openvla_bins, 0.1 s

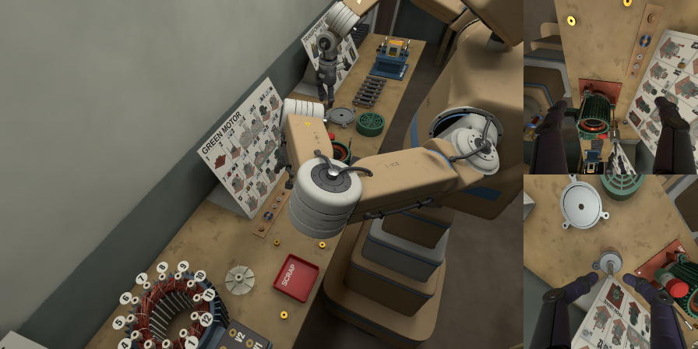R 231 -266 1109, 9 65 76, 27 71 -64, 36, tips 0 -27 146, 0 26 147. L 114 2 859, 19 36 91, -94 -19 28, 126, tips 0 75 146, 0 -74 147. Base. Camera 862, -9 -65 -76

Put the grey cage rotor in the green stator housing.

128 129 129 128 128 128 73 128 128 128 128 128 128 128 128 128 128 128 128 255 128 128 128 128 128 128 128 128 128
